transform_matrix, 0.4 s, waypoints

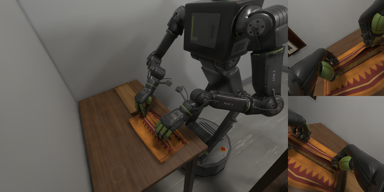R 477 19 55, 18 15 -97, 97 15 21, 0, tips 14 42 126, 21 52 126, 4 48 126, -13 47 121, -27 49 110. L 462 165 44, 34 -15 -93, -94 -3 -34, 27, tips 15 -25 124, 21 -67 125, 4 -68 125, -12 -65 122, -28 -67 109. Base. Camera 652 503 549, -29 -75 -60, -88 45 -14
right matrix: -0.178 0.967 0.182 0.477 0.976 0.150 0.155 0.019 0.122 0.205 -0.971 0.055; gripper: 0.000; thumb: 0.014 0.042 0.126; index: 0.021 0.052 0.126; middle: 0.004 0.048 0.126; ring: -0.013 0.047 0.121; little: -0.027 0.049 0.110
left matrix: -0.023 -0.941 0.337 0.462 -0.989 -0.028 -0.145 0.165 0.146 -0.337 -0.930 0.044; gripper: 0.027; thumb: 0.015 -0.025 0.124; index: 0.021 -0.067 0.125; middle: 0.004 -0.068 0.125; ring: -0.012 -0.065 0.122; little: -0.028 -0.067 0.109
base: 0.000 0.000 0.000

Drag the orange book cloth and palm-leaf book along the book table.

right matrix: -0.178 0.967 0.182 0.477 0.976 0.150 0.155 0.019 0.122 0.206 -0.971 0.055; thumb: 0.016 0.061 0.119; index: 0.020 0.039 0.121; middle: 0.005 0.043 0.124
left matrix: -0.023 -0.941 0.337 0.472 -0.989 -0.028 -0.145 0.164 0.146 -0.337 -0.930 0.044; gripper: 0.019; thumb: 0.016 -0.032 0.122; index: 0.021 -0.064 0.124; middle: 0.004 -0.065 0.124; ring: -0.012 -0.062 0.122; little: -0.027 -0.065 0.109
